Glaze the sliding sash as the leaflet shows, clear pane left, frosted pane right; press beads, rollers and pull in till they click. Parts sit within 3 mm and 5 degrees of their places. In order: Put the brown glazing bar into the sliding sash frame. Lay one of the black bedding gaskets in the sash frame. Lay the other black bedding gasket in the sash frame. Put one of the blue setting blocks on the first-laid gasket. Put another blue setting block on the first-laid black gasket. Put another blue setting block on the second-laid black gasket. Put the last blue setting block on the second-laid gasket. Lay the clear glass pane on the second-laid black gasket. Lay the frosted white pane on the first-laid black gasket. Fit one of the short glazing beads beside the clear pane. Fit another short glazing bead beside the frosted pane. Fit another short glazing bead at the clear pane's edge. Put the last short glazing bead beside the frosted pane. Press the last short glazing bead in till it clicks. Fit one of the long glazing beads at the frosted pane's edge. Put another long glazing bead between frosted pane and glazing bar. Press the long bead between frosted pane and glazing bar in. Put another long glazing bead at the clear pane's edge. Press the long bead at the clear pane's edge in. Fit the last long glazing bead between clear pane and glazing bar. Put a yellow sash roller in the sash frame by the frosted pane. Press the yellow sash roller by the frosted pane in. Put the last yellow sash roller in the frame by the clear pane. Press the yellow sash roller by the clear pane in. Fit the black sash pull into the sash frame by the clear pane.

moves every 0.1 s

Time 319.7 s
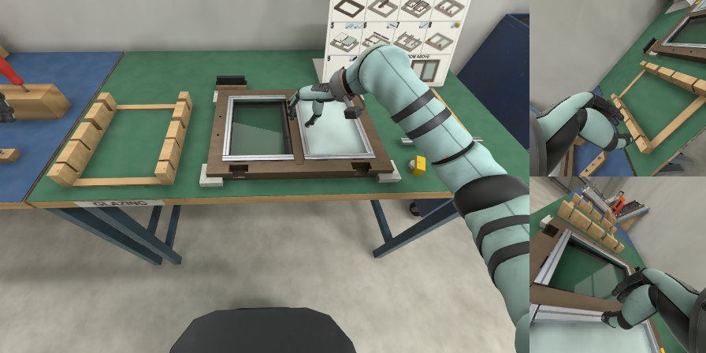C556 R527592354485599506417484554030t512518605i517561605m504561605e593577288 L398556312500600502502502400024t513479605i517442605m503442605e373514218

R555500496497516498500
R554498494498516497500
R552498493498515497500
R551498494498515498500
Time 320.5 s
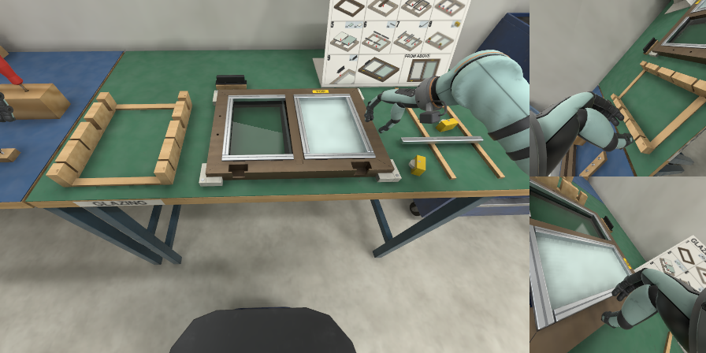C556 R573592350493600504452493587030t512518605i517561605m504561605e619570267 L398556312499600502502502400024t513479605i517442605m503442605e373514218

R553498498498515497500
R553498498498516497500
R553499498498516497500
R553499498498516497500
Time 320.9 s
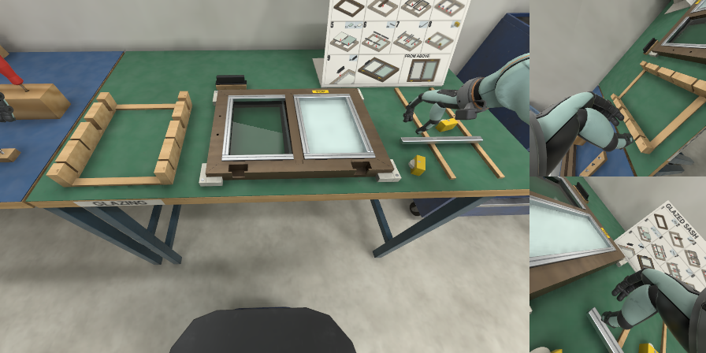C556 R597592350498600502474497597030t512518605i517561605m504561605e625565259 L398556312499600502502502400024t513479605i517442605m503442605e373514218

R552499498499516497500
R548502497499514498500e504497492
R541504497499512498500
R527508497499508498500
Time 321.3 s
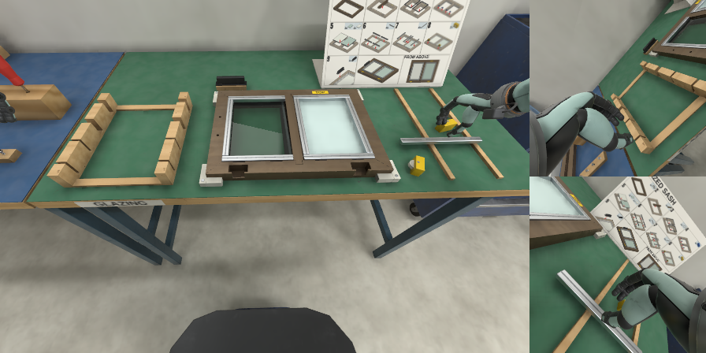C556 R617594349501600500494500600030t512518605i517561605m504561605e627562255 L398556312499600502502502400024t513479605i517442605m503442605e372514219

R512511496499504499500
R504507497500502499500
hold
hold
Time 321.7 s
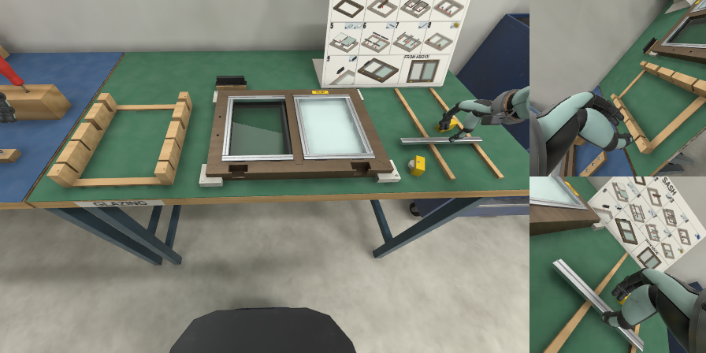C556 R619597349501600500497500600030t512518605i517561605m504561605e628563253 L398556312499600502502502400024t513479605i517442605m503442605e373514219

hold
hold
R499498500
R498498500
hold
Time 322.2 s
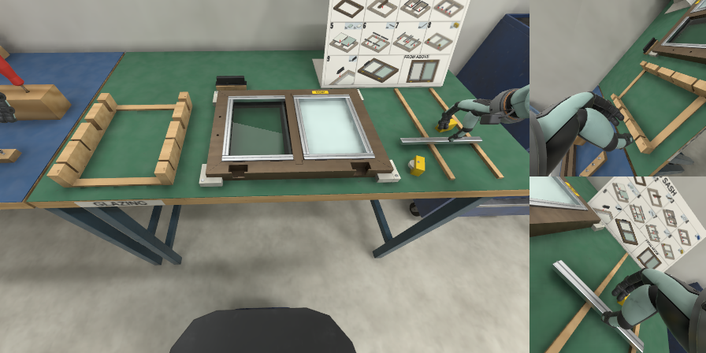C556 R618597349502600500496500600030t512518605i517561605m504561605e628563254 L398556312499600502502502400024t513479605i517442605m503442605e373514218

hold
hold
R499504497499500501500
R499510495
R500511496499500501500
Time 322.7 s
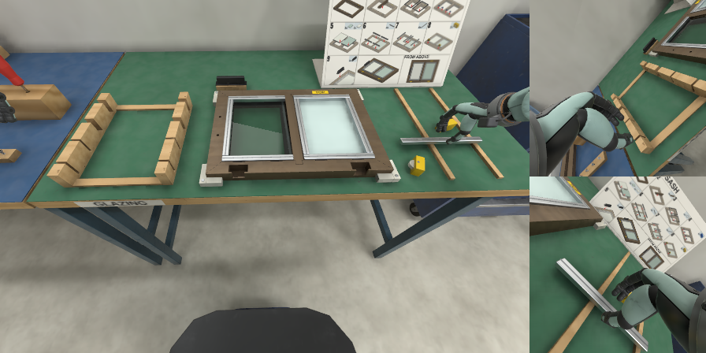C556 R618599348501600499496501600030t512518605i517561605m504561605e628564253 L398556312499600502502502400024t513479605i517442605m503442605e373514219

R500510498499500501500t500503500i500497500m500498500
Rt500509500i500492500m500492500
R500500499500500499500t500512500i500488500m500488500
Rt500502500i500499500m500499500
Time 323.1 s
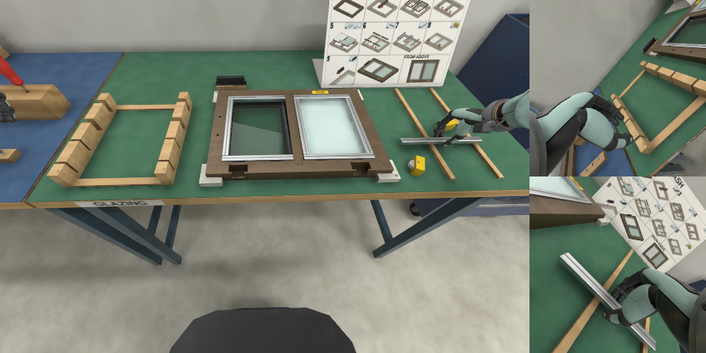C556 R618602348500600498497502600017t513525605i518554606m504554605e628566253 L398556312499600502502502400024t513479605i517442605m503442605e372514218

Rt501507498i500495498m500498499
Rt501512496i500493497m500497498
R499497499t502516495i500489497m500494498
R500488498
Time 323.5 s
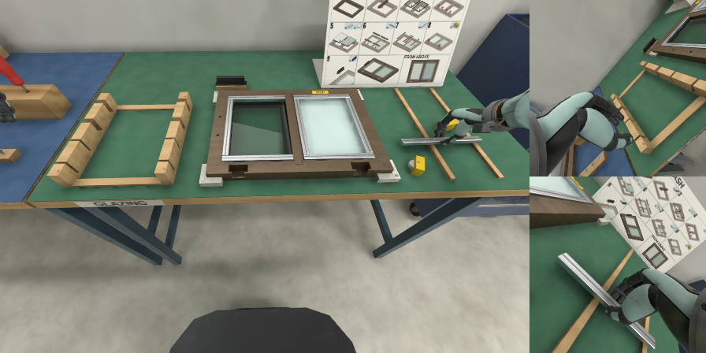C556 R618602348501600498497502600012t513528604i518552605m504553605e628565253 L398556312499600502502502400024t513479605i517442605m503442605e372514219

R500478498
R498470499500496499500
R492468500500491499500
R480477501499486499500
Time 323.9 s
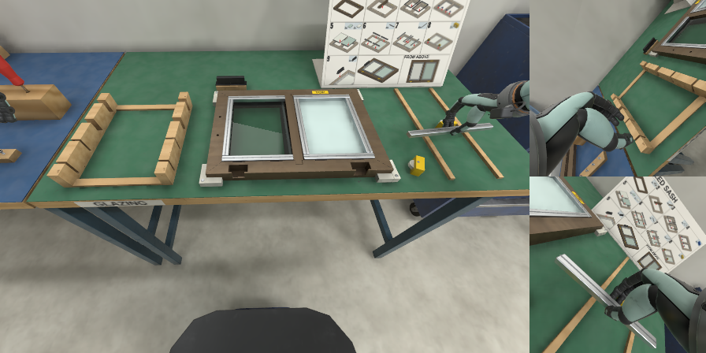C556 R617591348502600498490502599012t513528604i518551605m504553605e628560254 L398556312499600502502502400024t513479605i517442605m503442605e373514219

R469488503499483499500
R463494504499483499500
R460496503498483498500
R458497503498483498500
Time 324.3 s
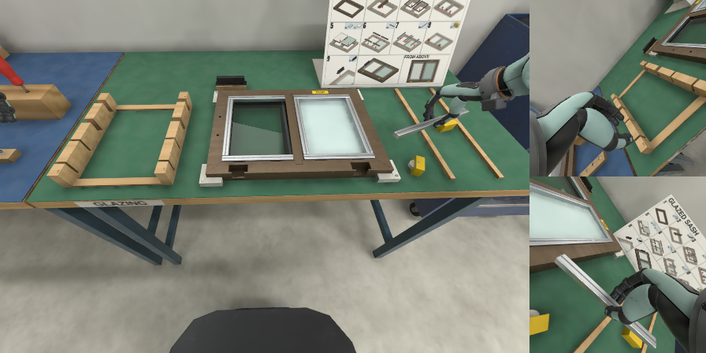C556 R604588349504600497468504595012t513528604i518551605m504553605e625561261 L398556312499600502502502400024t513479605i517442605m503442605e373514219

R456498504499483499500
R455499504499482499500
R456499504498482498500
R457498503498482498500
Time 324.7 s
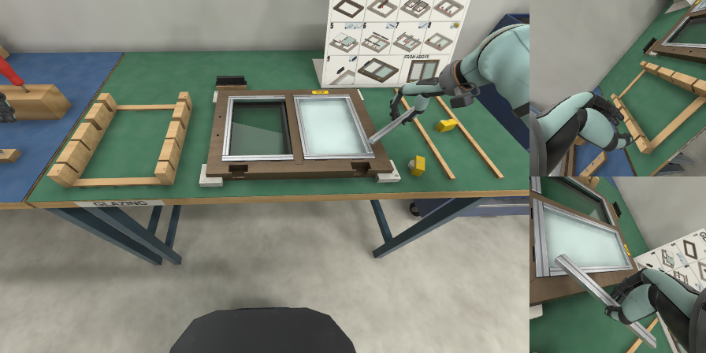C556 R582588352509599496441509580012t513528604i518551605m504553605e618563271 L398556312499600502502502400024t513479605i517442605m503442605e373514218

R457498503498483498500
R456499503498483498500
R456499503499482499500e472506526
R456498503499482499500e470505525
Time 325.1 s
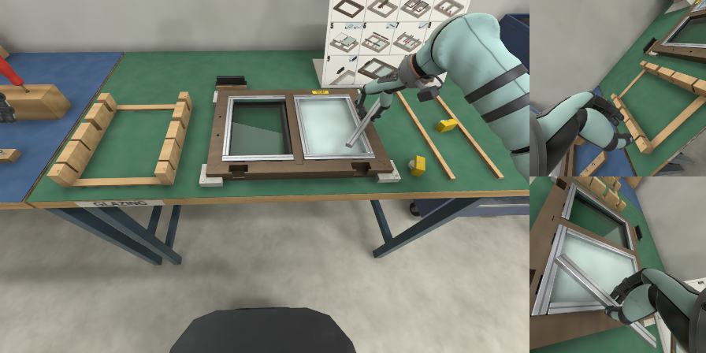C556 R563588354514599496422513561012t513528604i518551605m504553605e608565282 L398556312499600502502502400024t513479605i517442605m503442605e373514218

R457497503499483498500
R456496504498483498500
R457496504498483498500
R457496503499483499500
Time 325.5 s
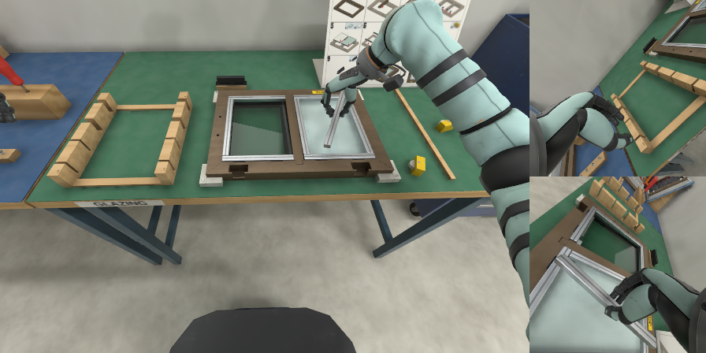C556 R544587356518598497409518537012t513528604i518551605m504553605e593563293 L398556312499600502502502400024t513479605i517442605m503442605e373514218

R458497502499482499500
R458499503499482498500
R458502504499483498500
R462505502499485498500
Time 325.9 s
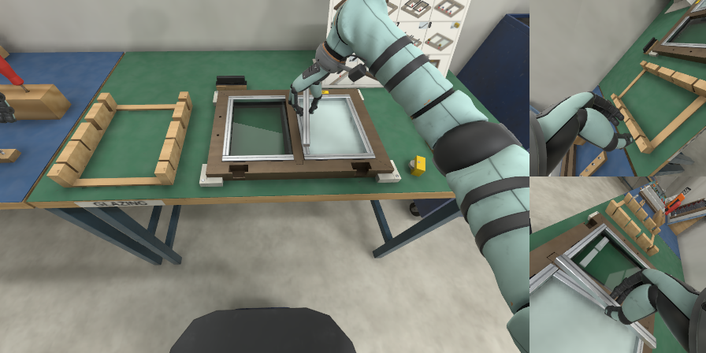C556 R525588358521598500403521511012t513528604i518551605m504553605e575560300 L398556312499600502502502400024t513479605i517442605m503442605e373514218

R469507500500488499500
R480509499500492500500
R490510498500496500500
R497506498
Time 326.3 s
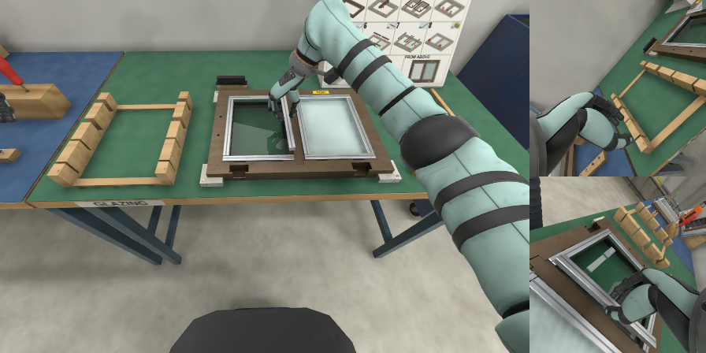C556 R515592359522597501403522497012t513528604i518551605m504553605e565560302 L398557312499600502502502400024t513479605i517442605m503442605e373514218

hold
hold
hold
hold
hold
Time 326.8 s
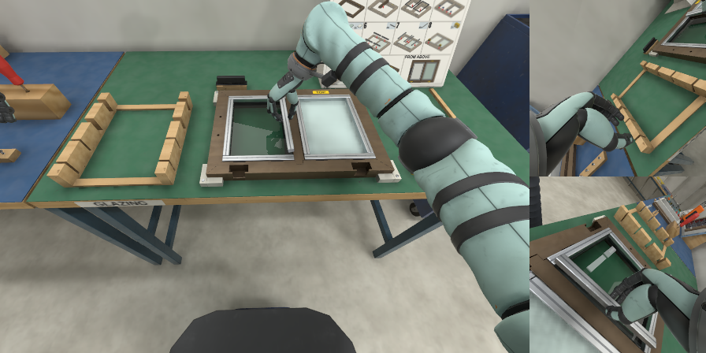C556 R515593359522598502403522497012t513528604i518551605m504553605e565561302 L398556312499600502502502400024t513479605i517442605m503442605e373514218

R503498498
hold
hold
R501499499
hold
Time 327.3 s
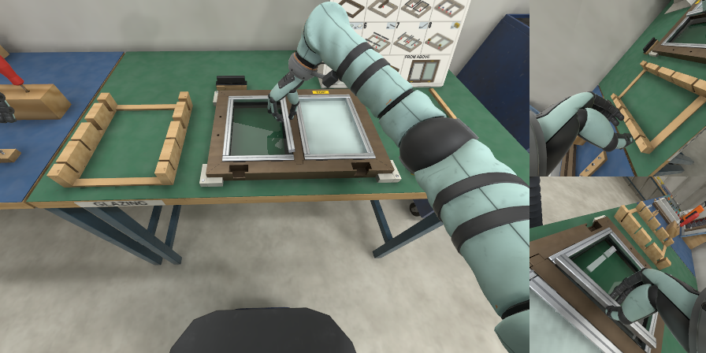C556 R515593359522598502403522498012t513528604i518551605m504553605e565561302 L398556312499600502502502400024t513479605i517442605m503442605e373514218

hold
R501501500500501499500
R501504502501503498500
R501505502
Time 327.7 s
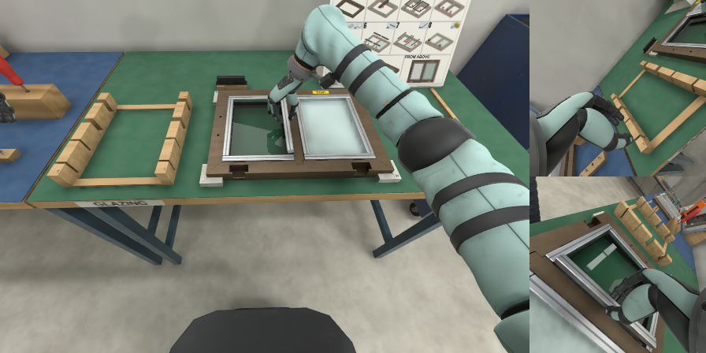C556 R515595360524597502403524500012t513528604i518551605m504553605e565561302 L398556312499600502502502400024t513479605i517442605m503442605e373514218

R501505500
R501503497
R502501496
R502502497499500500500
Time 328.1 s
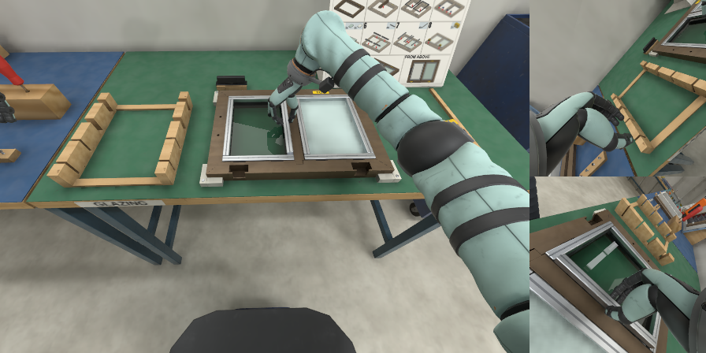C556 R515597359524597502403524500012t513528604i518551605m503553605e565562302 L398556312499600502502502400024t513479605i517442605m503442605e373514218

R501504499498500500500t501510497i499492497m500497499
R501502499t500503499i500497499m500499500
R502501498t500499500i500501500m500501500
Rt500499500i500502500
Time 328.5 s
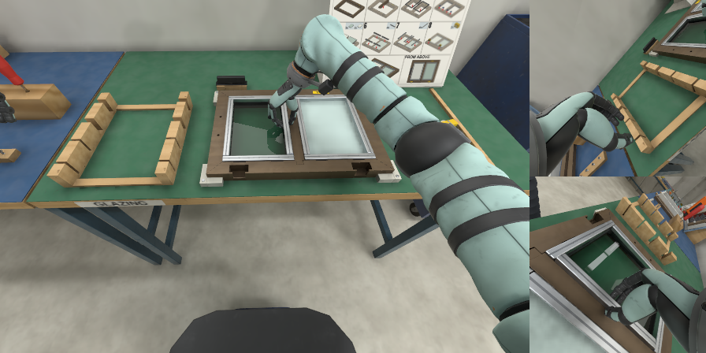C556 R515598359524597500403524500014t512526604i518552605m503553605e564563302 L398557312499600502502502400024t513479605i517442605m503442605e373514218

Rt500499500i500502500m500502500
R503499499t500498500i500503500m500503500
R505498499t500496500i500504500m500504500
R506498499i500503500
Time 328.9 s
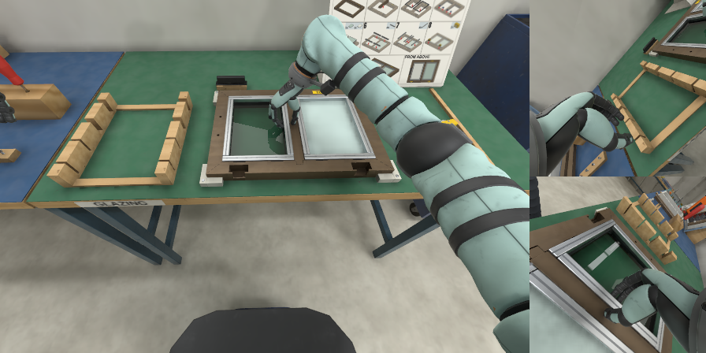C556 R516598359524597500403524500021t512524604i518557605m503557605e565563302 L398557312499600502502502400024t513479605i517442605m503442605e373514218

R506498499
R503494499t501500500
R500490498
R505489498m500498500
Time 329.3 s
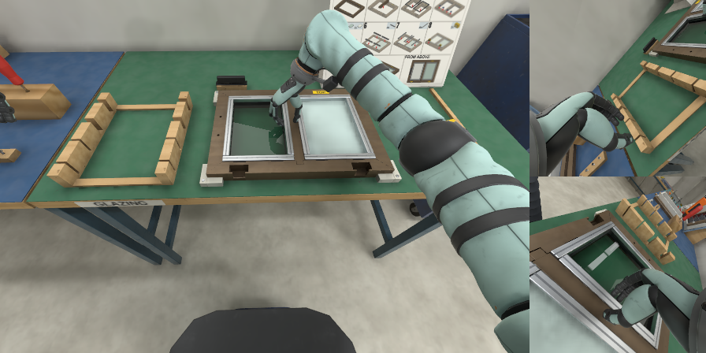C556 R517596359524597500403524500023t513523604i518558605m503558605e566562302 L398556312499600502502502400024t513479605i517442605m503442605e373514218

R510491498
R510497498i500499500
R507503499m500499499
R504507499t500499500
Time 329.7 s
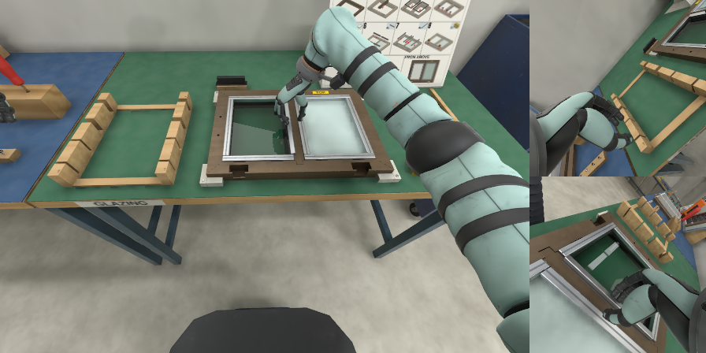C556 R520595359524597500403524500022t513523604i518557605m503557604e568562302 L398556312499600502502502400024t513479605i517442605m503442605e373514218

R504509499
R503506499
R502500499m500499501
R501492498m500500501
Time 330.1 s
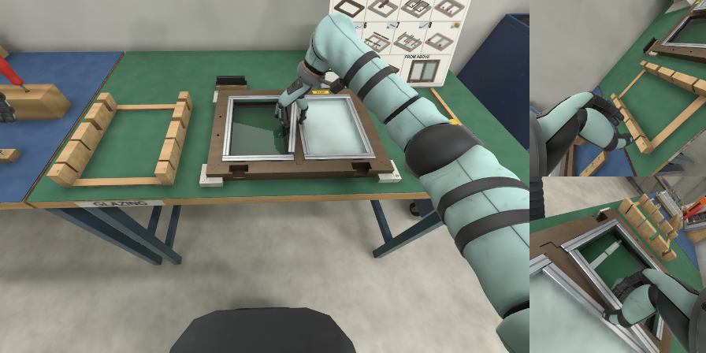C556 R521597359524597500403524500023t513522604i518557605m503557605e568563301 L398556312499600502502502400024t513479605i517442605m503442605e373514218

R500487498
R500486498
R501488499
R501492499t500499500i500501500
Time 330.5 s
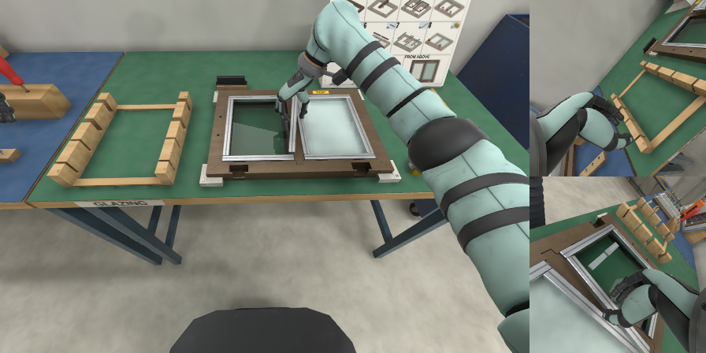C556 R520592359524597500403524500023t513522604i518557605m503557605e569561302 L398556312499600502502502400024t513479605i517442605m503442605e373514218

hold
hold
R501500499501503501500t500497500i499503500m500503500
R500501499502506502500
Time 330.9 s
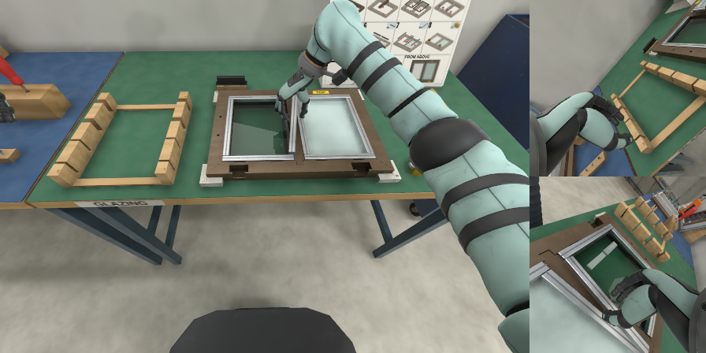C556 R520593359523597500403523503026t513520604i518559605m503559605e569561302 L398557312499600502502502400024t513479605i517442605m503442605e373514218

R500504499502507503500
R500507500502507502500i500501500
R500509500501504501500t500499500
R499508500500501501500t500503500i500497500m500497500
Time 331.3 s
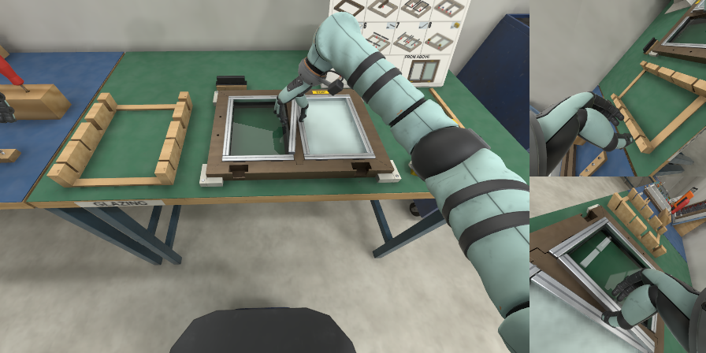C556 R520596360521598500403521511030t513519604i518561605m503560605e571564300 L398556312499600502502502400024t513479605i517442605m503442605e373514218

R500504499t500509500i500491500m500492500
R501500498501500500500t500510500i500490500m500490500
R501499498502500500500t500504499i500497499m500499499
Rt501510497i500494498m500497499
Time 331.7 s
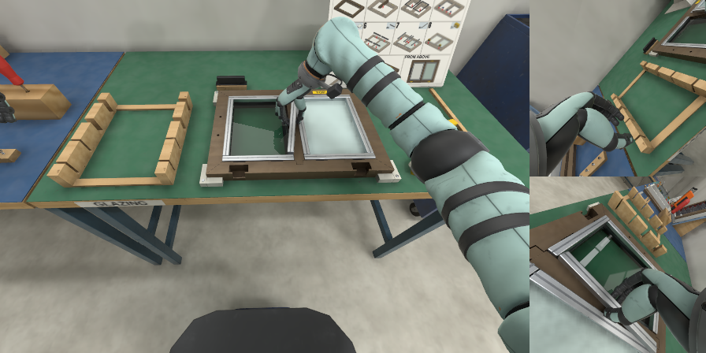C556 R519597360521598502403520512016t513525604i518553605m503553605e572565300 L398556312499600502502502400024t513479605i517442605m503442605e373514218

R501499499t501516495i500491497m500496498
R501498499
R500491499500499500500t501512496
R499485498500497499500i499491497
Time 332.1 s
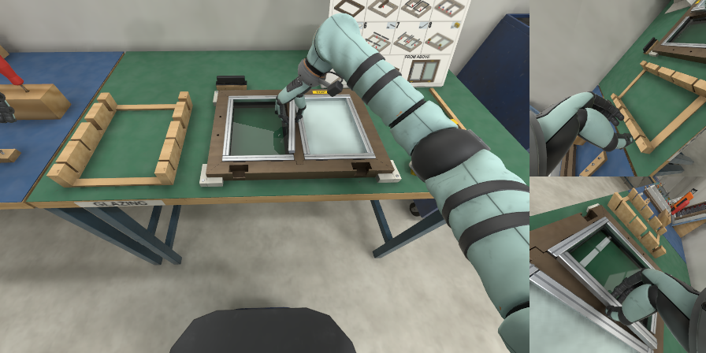C556 R519596359521598502403520511012t513528604i518552605m503553605e572565300 L398557312499600502502502400024t513479605i517442605m503442605e373514218

R495487497499493499500m500495498
R491492497498490499500
R491498498498492499500
R494503498499495499500
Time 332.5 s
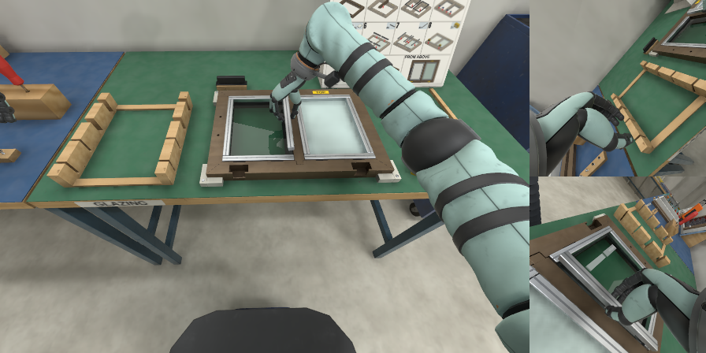C556 R516594359522597502403522498012t513528604i517552605m503552605e566561302 L398557312499600502502502400024t513479605i517442605m503442605e373514218

hold
R501500498
hold
hold
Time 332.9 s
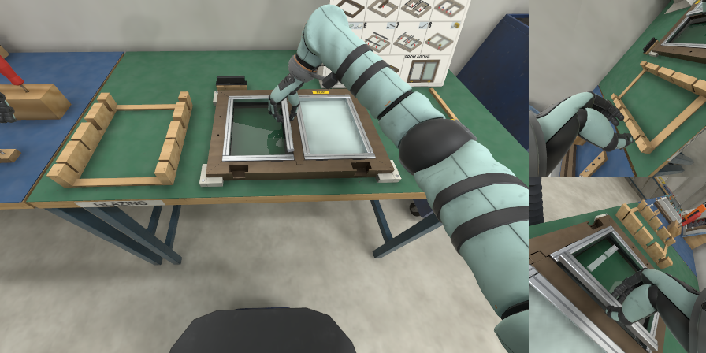C556 R515594359523597502403523497012t513528604i517552605m503552605e565561302 L398556312499600502502502400024t513479605i517442605m503442605e373514218

R500501500501500499500
R499504501502500499500
R499504500
R500503499501500500500
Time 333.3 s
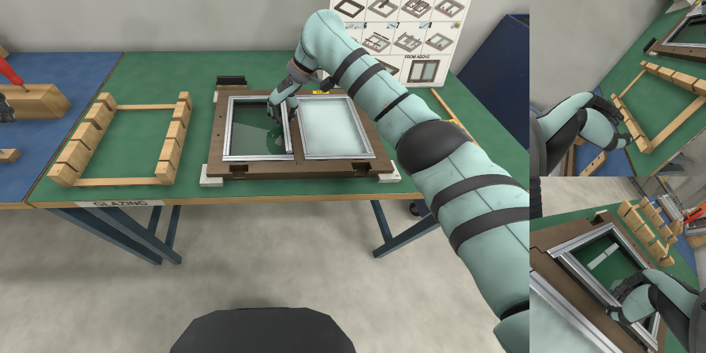C556 R515596360524597504403524497012t513528604i517552605m503552605e565562302 L398556312499600502502502400024t513479605i517442605m503442605e373514218

R501502497
R502500495500500500500
R502500497498500500500
R502502499497500500500
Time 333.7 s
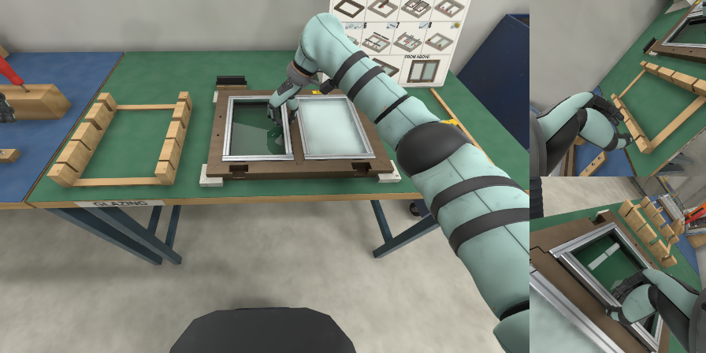C556 R515598359524597502403524497012t513528604i517552605m503552605e565563302 L398556312499600502502502400024t513479605i517442605m503442605e373514218

R501501499498500500500
hold
hold
Rt500509498i500493498m501497499
R501497499t500503499i500498499m500499499
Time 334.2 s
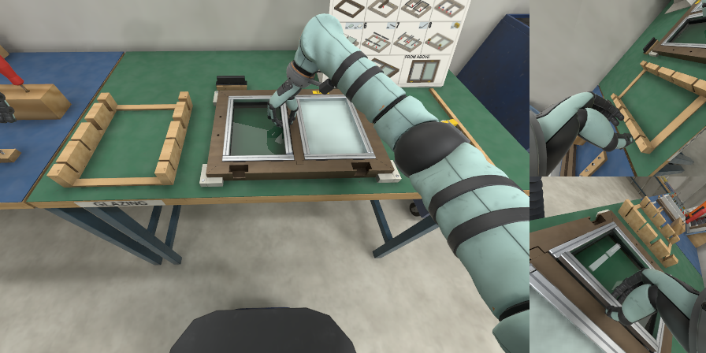C556 R515598359524597501403524497012t513528604i517552605m503552605e564563302 L398556312499600502502502400024t513479605i517442605m503442605e373514218

R501498499t500499500i500501500m500501500
R501499498t500499500i500502500
R503500498t500499500i500502500m500502500
R505499499t500498500i500502500m500503500
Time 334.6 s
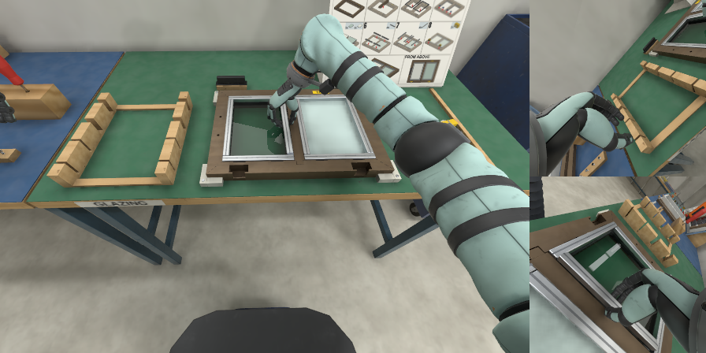C556 R515598359524597501403524497015t512526604i517554605m503554605e564563302 L398556312499600502502502400024t513479605i517442605m503442605e373514218

R506498499t500498500i500502500
R506497498i500502500
R503494498
R500491498
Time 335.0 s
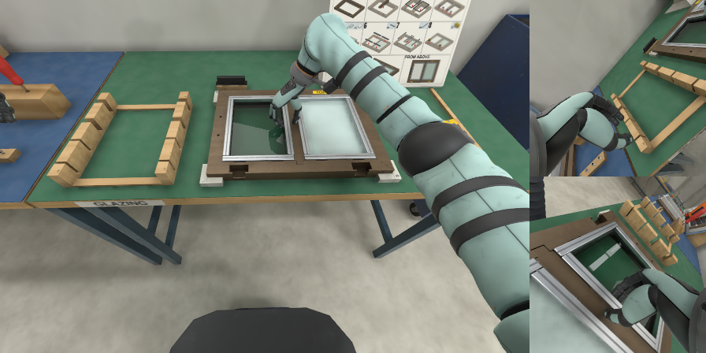C556 R517597359524597501403524497021t512524604i517557605m503557605e566563302 L398557312499600502502502400024t513479605i517442605m503442605e373514218

R505490498
R510491499
R510497499
R507504499
